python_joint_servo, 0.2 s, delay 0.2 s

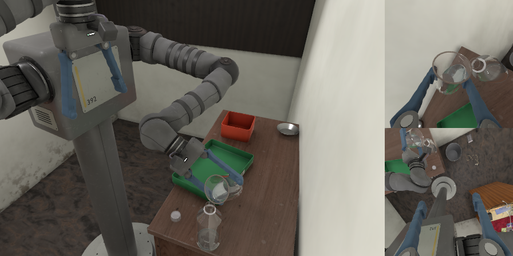R joints 121 47 -71 126 -99 137 -139, 290 -178 435, 0 0 -100, -6 -100 0, 124. L joints 83 8 -103 111 70 -128 -95, 560 -40 171, 85 9 -52, -45 -38 -81, 65. Camera 718 -519 695, -41 73 -55, 87 49 0
right.servo_j([2.104, 0.819, -1.238, 2.206, -1.722, 2.399, -2.419])
right.gripper.move(0.124)
left.servo_j([1.451, 0.136, -1.791, 1.938, 1.215, -2.233, -1.658])
left.gripper.move(0.065)

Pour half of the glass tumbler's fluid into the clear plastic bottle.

left.servo_j([1.461, 0.097, -1.821, 1.916, 1.263, -2.320, -1.656])
left.gripper.move(0.055)
